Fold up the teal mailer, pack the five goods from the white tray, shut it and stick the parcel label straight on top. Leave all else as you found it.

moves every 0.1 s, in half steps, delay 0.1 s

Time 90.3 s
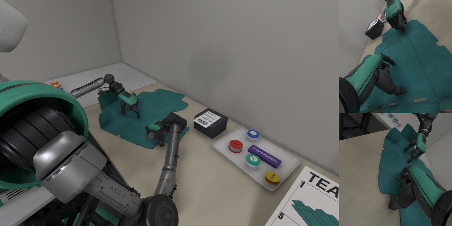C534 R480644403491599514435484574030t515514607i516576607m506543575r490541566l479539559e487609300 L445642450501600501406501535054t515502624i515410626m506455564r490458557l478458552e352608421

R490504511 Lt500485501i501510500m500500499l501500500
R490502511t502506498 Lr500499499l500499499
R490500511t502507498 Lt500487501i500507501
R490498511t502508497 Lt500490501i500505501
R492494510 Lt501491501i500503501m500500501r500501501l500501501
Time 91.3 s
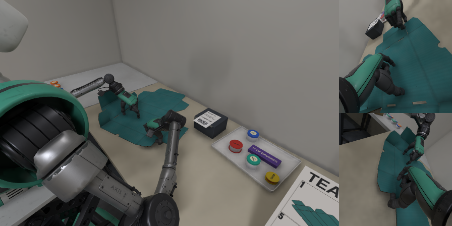C534 R479640404490599514435483574027t518518607i516576607m506543575r490541566l479539559e488609301 L445642450502600501406501535054t512503624i514412625m506456568r490459560l479460555e352609421

R478470521 Lt503491501i501500501l500500501
R473472521t498505497
R465476527t498504498
R459480532 Lt503492501i501499500
R452490537t497501500 Li501499500
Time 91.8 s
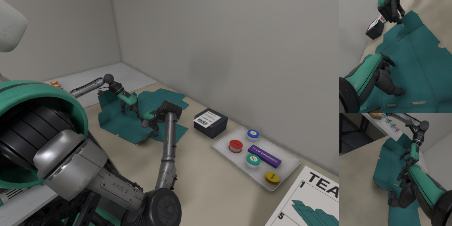C534 R473630407490599514435483574022t518522604i516576607m506543575r490541566l479539559e489608305 L445642450502600501406502535054t512503624i514412626m506456569r490459562l479460556e352609421

R447502540t497499501 Lt503493501i501498500m500500501
R443516540t498497502 Lt503494501r500500501l500500501
R445532541t498494503 Lm500500502
R456540535t498491504 Lr500500502
R464532529t499493502 Lt503495501l501500501
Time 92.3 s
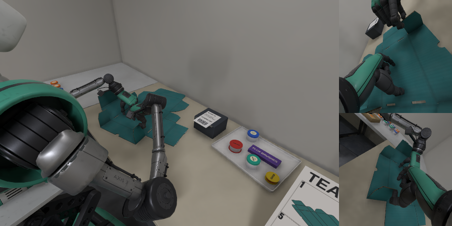C534 R459631416490599513435483574024t515521605i516576607m506543575r490541566l479539559e485612314 L445642450501600501406501535054t512502624i514411625m506456571r490459563l478460557e352609422

R470528523t501496501 Lm500500501
R474532519 Li500498500
R482536516
R487536513t501500500
R492536510t501500500 Lr500501501
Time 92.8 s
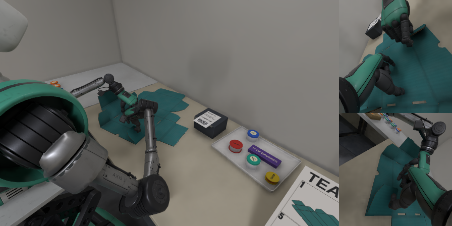C534 R452639420490598514435483574029t515516607i516576607m506543575r490541566l479539559e481615317 L445643450501600501406501535054t512503624i514411625m506456572r490459564l479460558e352608422

R495534508t502501500
R499526506 Ll500501501
Rt501499501i500502500 Lm500500501
R506496501t500496503i499503502
R517462494t500495503
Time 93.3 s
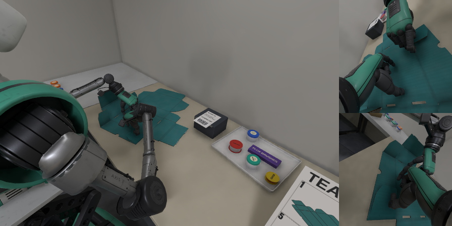C534 R451642420490599514435483574028t515517607i516577607m506543575r490541566l479539559e481616317 L445643450502600501406501535054t512503624i514412625m506456573r490460565l479461559e352608421

R532432487
R541424479t500498501
R546428476t500500499
R549432477t500502498i500499498
R566460499t499502500i500499500m500500499
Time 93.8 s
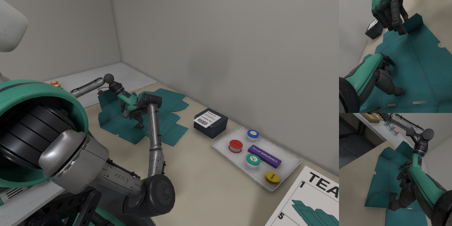C534 R459625415490598515435482574033t516513609i515579609m506543575r490541566l479539559e488610314 L445643450501600501406501535054t512503624i514412625m506456573r490460565l479461559e352608422

R586498529497498502500t500510499i501492497m500500498r500500498l500500499
R598524555t500504498i500497499m500500499r500499500l501500500
R595534566t501508497i501493497m500500499r500500499l500500499
R590538569t501498499i500502501l501500500
R588538570m500500501r500500501l500500501
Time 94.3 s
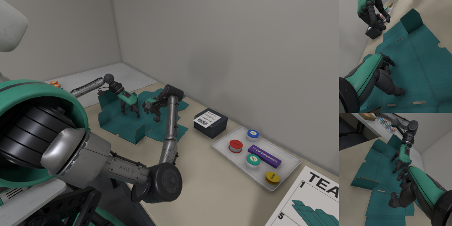C534 R481626425488598513435483574021t516521606i517572606m506544573r490540565l479539559e491605326 L445643450501600501406501535054t512503624i514412625m506456573r490460565l479461559e352608422

R588540570r500500501
R589542572
R581546565502502499500
R571548557
R559546546502504496500
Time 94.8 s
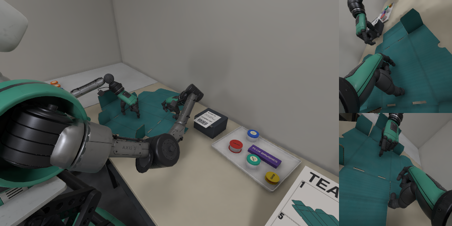C534 R502636441488598513435482574027t517518607i517575608m506544574r490540566l479539560e489595348 L445643450501600501406501535054t512503624i514412625m506456573r490460565l479461559e352608422

R533528527
R512514511
hold
hold
hold
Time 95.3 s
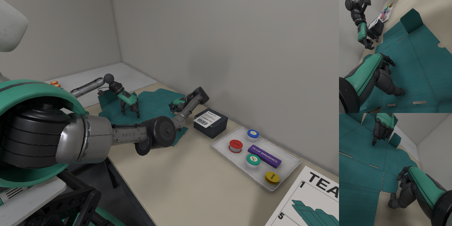C534 R508640446489598514435482574027t517518607i517575608m506544574r490540566l479539560e488592353 L445643450501600501406501535054t512503624i514411625m506456573r490460565l479461559e352608422

hold
R504506502
hold
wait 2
R497518502498502501500
R491530501498506501500
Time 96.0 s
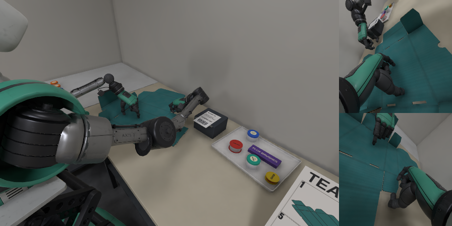C534 R508641445490598514436483574027t517518607i517575608m506544574r490540566l479539560e488592353 L445643450501600501406501535054t512503624i514411625m506456573r490460565l479461559e352608422

R493530500
R497522502
R495512508
R490512511
R489512512
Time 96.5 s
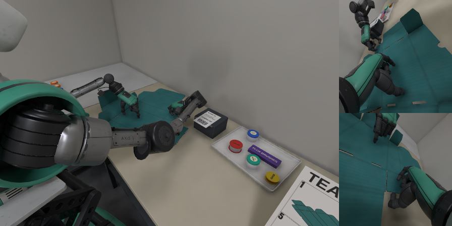C534 R506645445490599514438483576026t516518607i517575608m506544574r490540566l479539560e487595352 L445643450501600501406501535054t512503624i514411625m506456573r490460565l479461559e352608422

R487512513
R487512513t500501500
R489510512t500502499
R490508511
R490506511501500502500t501503499
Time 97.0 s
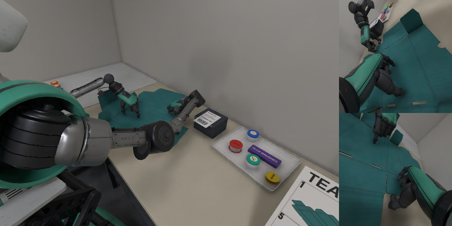C534 R505644446491599514437484576029t515515607i517575608m506544574r490540566l479539560e487595352 L445643450502600501406501535054t512503624i514412625m506456573r490460565l479461559e352609421

R490504511t502504499
R490502511
R490500511t503505498
R490498511t503506498
R490494511t503506497
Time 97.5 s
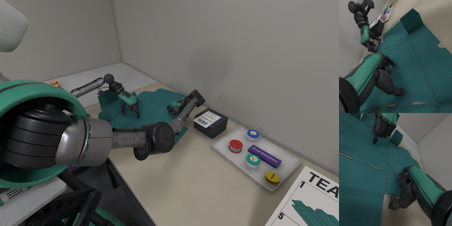C534 R505644446491599514437483576029t514515608i517575608m506544574r490540566l479539560e487595351 L445643450502600501406501535054t512503624i514412625m506456573r490460565l479461559e352609421

R489490512t504507497
R487484513t504507496
R483480515t504507496
R479474515
R476472518
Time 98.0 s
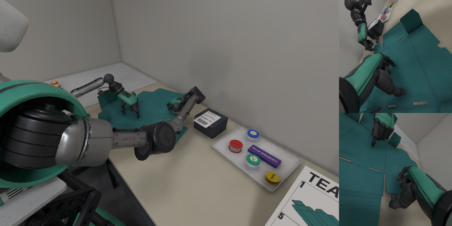C534 R504638447491599514437483576026t514519606i517575608m506544574r490540566l479539560e488595351 L445643450502600501406501535055t513504624i514413625m506456573r490460565l479461559e352609421

R470474521t505504497 Lt502491501i501498501m500500499r500499499l500499499
R467478523t505503498 Lm500500498r500499498
R460482530 Ll500499498
R455488533t504499500 Lt502491501m500500498r500500498
R448498537t504497501
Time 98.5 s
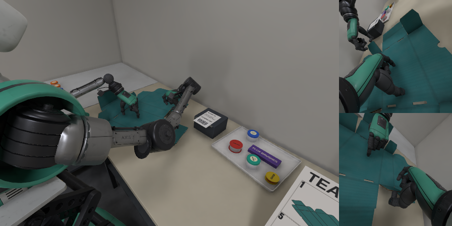C534 R497629452490598515437483576020t517524603i517575608m506544574r490540566l479539560e487593353 L445642450502600501406502535054t513503624i514413626m506456571r490459563l478460557e352609421

R444510539t503495502
R444524539t502494503 Lt502493501
R448532537t501494503 Li501498500r500500501
R457524533t499496502 Lt502494501m500500501l501500501
R466528525
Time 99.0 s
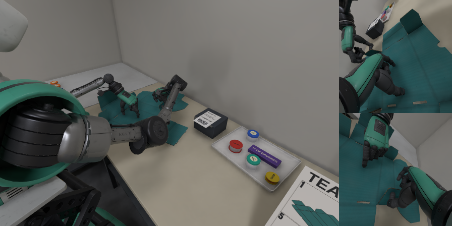C534 R483632460490599514437483576027t519517607i517575608m506544574r490540566l479539560e481595358 L445642450502600501406501535054t513503624i514412625m506456570r490459563l479460557e352609422

R474532523t498499500 Li501497500r500500501
R477536519t498500500 Lm500500501l500501501
R484536517t498500500
R489538512t498501500 Lm500500501
R495536510 Lr500500501
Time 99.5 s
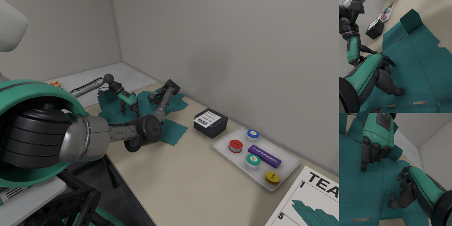C534 R477640464490598514438483576028t517516607i517575608m506544574r490540566l479539560e477596361 L445643450502600501406501535054t513503624i514412625m506456572r490459564l479461558e352609422

R495534508t499501499
R499522506
R501516502t499498500i500503499
R512486497t499496502i499504501 Lt502494501m500500501
R524454490t499495502
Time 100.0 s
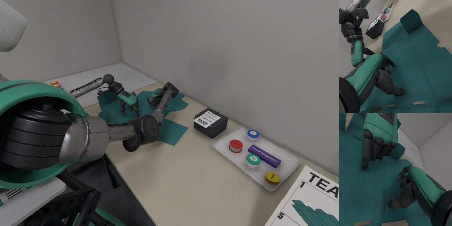C534 R476641464490599514437483576029t515516607i516578608m506544574r490540566l479539560e476596361 L445643450502600501406501535054t513503624i514413625m506456572r490460565l479461558e352609421

R536428482t499496502
R542426476t500498501
R547430473t501501500
R549440469t502504498i501497499
R554474450498494501500t502510498i501492499e536496463
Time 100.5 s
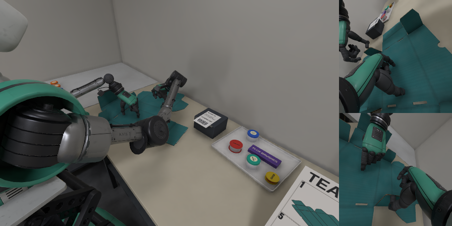C534 R487622457490598515438482576032t515514608i516579609m506544574r490540566l479539560e484594356 L445643450502600501406501535054t513504624i514413625m506456573r490460565l479461558e352608421

R556510428498490501500t502512498i502489499
R553534415499486503500t501511499i501489499
R550540413499486503500t501508500i501495500
R544542412498486504500t500501500i500498499
R543544410498488504500t500502498i501492496m500500498r500500498l500501498
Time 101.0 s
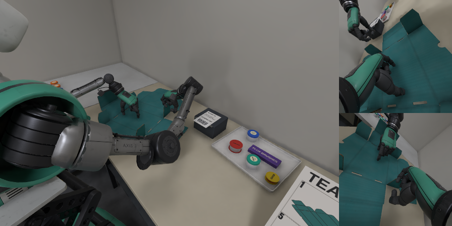C534 R500628435488598514430482569012t517528607i518567608m506544574r490540566l479539560e492599340 L445643450502600501406501535054t513504624i514413625m506456573r490460565l479461558e352609422

R543544410498488501500t500498500i500498500m499500500r499500500l501500500
R541546411498488501500t500500499i500499501m500500501r500500501
R539552415498486501500t501510497i501492498m500500499r500500499l500500499
R534554425501488502500t500501501i499501501m500500501r501500500l500500501
R521538454i499503501l500500501
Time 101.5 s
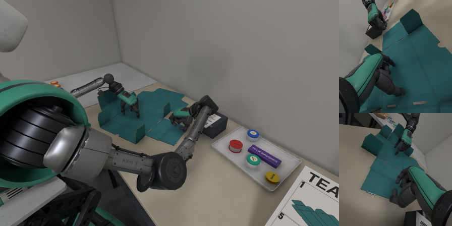C534 R509640412486598513423481561003t518533604i518559606m506543573r490540565l479539559e494602324 L445643450502600501406501535054t513504624i514413625m506456573r490460565l479461558e352609422

R509518485498498501500t500496502i499506502m500500501r500500501l500500501
R504504502
hold
hold
hold
R503516508500498500500
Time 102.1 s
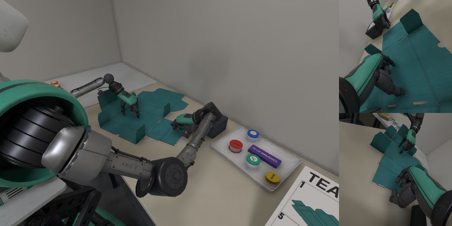C534 R510641410486598513423481560010t518529606i518565608m506543574r490540566l478539560e494602322 L445643450502600501406501535054t513504624i514413625m506456573r490460565l479461558e352609422

R503528512500496500500
R500530512
R500522507
R497512507
R492510510
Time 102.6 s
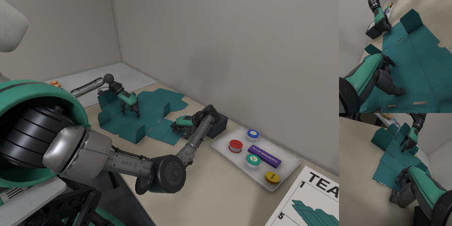C534 R510645411486598513421481559009t518530606i518565608m506543574r490540566l478539560e493603325 L445643450502600501406501535054t513504624i514413625m506456573r490460565l479461558e352609422

R489510512t500499501
R486510511
R486510511 Lt502493501
R486510511 Lt502492501i501497500m500500499
R489508512t500502499 Lt502491501i501498500r500500499
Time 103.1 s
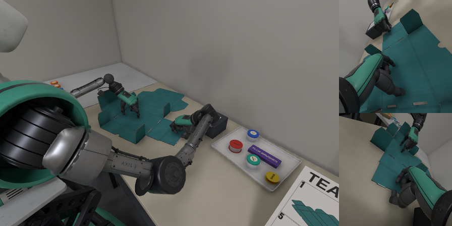C534 R509645412487598513422482560012t517527607i518565608m506543574r490540566l478539560e493603325 L445643450502600501406501535054t513504624i514413625m506456573r490460565l479461558e352609421

R487506510t500503499 Li501498501m500500498l500499499
Rt500504498 Lr500500498
R489504509t500506498 Lt502492501
R490502511t501507497 Li501497500
R490500511t501508496 Lt502491501i501498500
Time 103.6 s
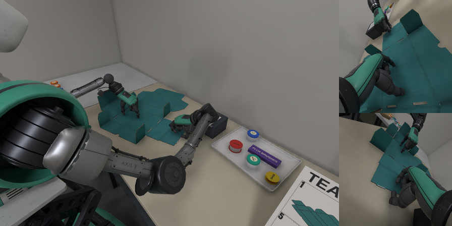C534 R508644412487598512422482559015t517524609i518565608m506543574r490540566l478539560e493603325 L445642450502600501406502535054t513504624i514413625m506456571r490460563l479460557e352609421

R490496511t501509496 Lm500500499
R490490511t501510495 Ll500500499
R487482513t501511494 Lt502492501
R485478514t501512494 Li501497500
R479472515t501513494 Lm500500501l501500500
R476470518 Ll501500501
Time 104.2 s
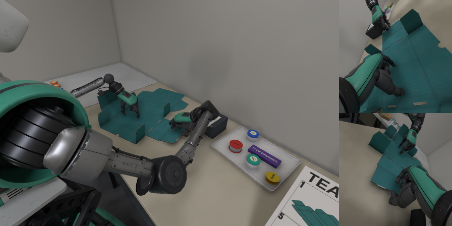C534 R508640412487598512422482560015t517525607i518565608m506543574r490540566l478539560e494602324 L445643450502600501406501535054t513504624i514413625m506456570r490460563l478460556e352609422

R472472522 Lt502493501r500500501
R470478523t501507498i499504500 Li501496501m500500501
R470494523
R475510520t501503501
R478514518t501502503i500501500 Lm500500501r500500501l500501501
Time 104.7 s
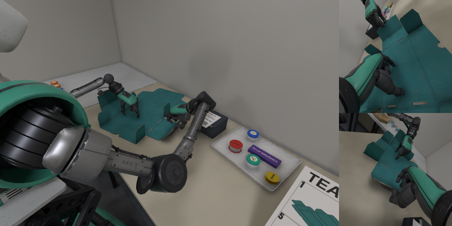C534 R503632415487598513422481559011t517530602i517568608m506543574r490540566l478539560e494602326 L445642450502600501406501535054t513503624i514413625m506456572r490460563l479460557e352609421

R482512516i500497500
R482510516t500501506i500495500
R478510518496498500500i501495500
R471518522491500494500i501495500
R470526523487500487500i501495500
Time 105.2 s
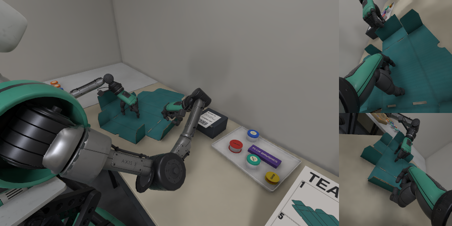C534 R498629418487598512421482559004t518535601i518564608m506543574r490540566l478539560e493602328 L445642450502600501406501535053t513503624i513413626m506456572r491460564l479461558e352609421

R479528515488500489500i501495500
R494526509t500495507i500495500 Lt502495501
Rt500495508i500495500
Rt500496502i500495500
Rt500497500i501495499
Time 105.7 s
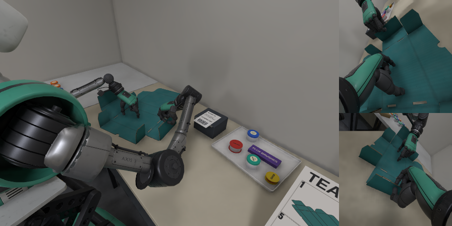C534 R495632420494600507420491560001t518534606i518557608m506543572r490540566l478539560e493603329 L445642450502600501406501535053t513503624i514413626m506456572r491460564l479461558e352609422

Rt500500499i500499499
Rt501509497i501495497m500501501r500500499l500500499
Rt502517492i503489492m500501498r500500497l501500497
Rt503523486i504482486m500500497
Rt503523485i504483487m500500497r500500497l501501497
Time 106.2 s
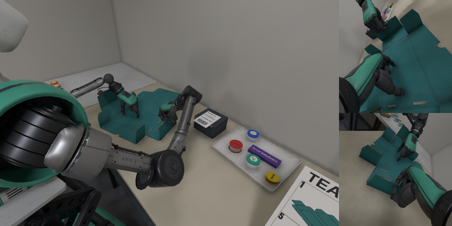C534 R495632420494600507421491560000t518536605i519551606m506544571r490540564l479539558e493603329 L445642450502600501406502535054t513503624i514413626m506456572r491460564l479461558e352609422

Rt503524484i504482486m500500497r500500497l501500497
R500508504m500500497r500500497l500500498
R500510504m500500497r500500497l500500498
Ri504481485m500500497r500500497l500500498
hold
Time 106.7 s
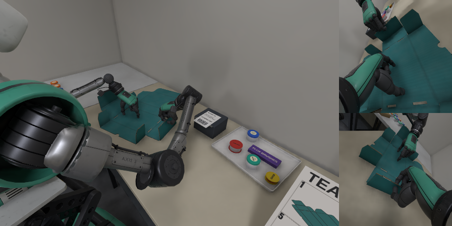C534 R495632420494600507421491560000t518537606i520552606m506544566r490540560l479540554e493603329 L445642450502600501406502535054t513503624i514413626m506456572r491460564l479461558e352609422

Rm500501497r500501498l500501498
hold
R497496507
R490476511r499501499l500501499
R477458519e507488512 Lt502494501
